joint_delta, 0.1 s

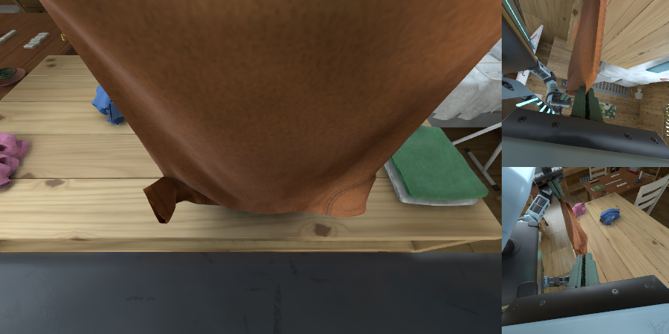R joints 131 66 -49 119 -45 72 -9, 360 -175 1263, 17 83 -53, 98 -19 1, 3. L joints 127 56 -44 122 126 -71 3, 356 124 1259, 17 -83 -53, 98 20 0, 4. Torso joints 380. Base. Head 0 58. Camera 193 0 1267, 53 0 -85, 0 -100 0

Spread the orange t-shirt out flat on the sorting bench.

R489484468539426463550497 L467550489524481503482496 T498 B500500500 E500499
